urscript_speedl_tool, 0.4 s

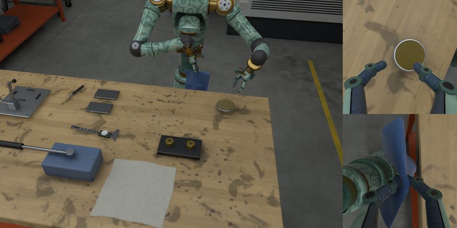R 135 859 1302, 34 94 -6, -18 0 -98, 0, tips 0 -3 97, 0 8 97. L 295 803 1076, -46 88 -9, -18 0 98, 30, tips 0 21 96, 0 -20 96. Camera 1829, 0 67 75, 100 0 0

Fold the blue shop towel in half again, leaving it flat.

speedl(in_tool([-0.029, 0.147, 0.079, 0.00, -0.01, 0.00]), a=5) # right
rq_move(255) # right
set_thumb([0.000, 0.000, 0.000]) # right
set_index([0.000, 0.000, 0.000]) # right
speedl(in_tool([0.000, 0.000, 0.000, 0.00, 0.00, 0.00]), a=5) # left
rq_move(162) # left
set_thumb([0.000, 0.000, 0.000]) # left
set_index([0.000, 0.000, 0.000]) # left
